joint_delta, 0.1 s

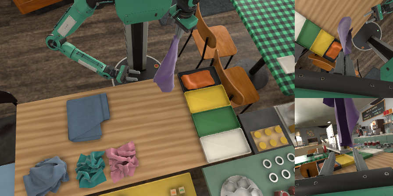R joints 1 51 -55 111 20 37 -171, 396 -109 185, 48 84 27, 87 -50 0, 42. L joints 136 24 -104 97 -49 92 3, 491 60 622, 0 0 -100, -91 -42 0, 2. Torso joints 782. Base. Camera 1034 -239 1293, -39 13 -91, 25 97 3

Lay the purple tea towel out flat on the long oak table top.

R497459525501455460535500 L500500500499500500500501 B500500500
